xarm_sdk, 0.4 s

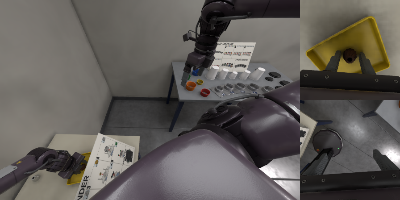R 283 -427 464, 0 0 -100, 0 -100 0, 110. L 428 233 19, 0 0 -100, 50 -86 0, 44. Base. Camera 114 -48 752, 50 -39 -77, -62 -79 0
right.set_servo_cartesian([283.4, -426.5, 463.5, -179.9, 0.1, 0.0])
right.set_gripper_position(850)
left.set_servo_cartesian([427.9, 233.4, 18.5, 180.0, -0.1, 30.2])
left.set_gripper_position(344)
base.move(0.0, 0.0, 0.0)

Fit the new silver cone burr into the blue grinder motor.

right.set_servo_cartesian([283.7, -426.3, 463.7, -179.9, 0.1, 0.0])
left.set_servo_cartesian([427.9, 233.2, 20.8, 180.2, 0.0, 30.1])
left.set_gripper_position(358)
base.move(0.1, -0.1, 0.0)
